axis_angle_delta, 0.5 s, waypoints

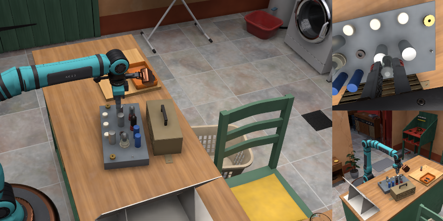R 641 -110 168, 0 1 -100, 42 91 1, 17. Base. Camera -6 -1228 1312, 47 57 -67, 80 -60 5

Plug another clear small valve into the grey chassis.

position: -2.7 -7.5 -4.8; rotation: -0.54 0.40 -0.74 0.8; gripper: 0.9
base: 0.0 0.0 0.1
